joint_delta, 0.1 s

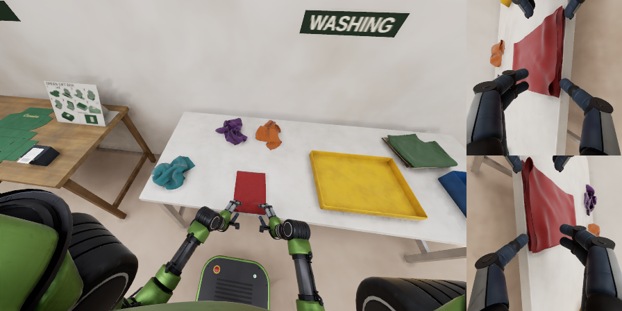R joints -6 -27 118 20 -81 -17, 396 -95 43, 69 47 -54, 61 0 79, 49, tips 0 -34 145, 12 32 146, -12 32 146. L joints -24 -25 117 16 -76 1, 393 30 44, 70 -47 -54, -61 0 -79, 49, tips 0 34 145, 12 -33 147, -12 -32 147. Torso joints 642. Base. Head 8 52. Camera 105 10 861, 61 9 -79, 14 -99 0

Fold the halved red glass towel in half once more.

R499488506500505500502t500500500i500501500m500502500 L496493504499504503502t500500500i500499500m500500500 B500500500
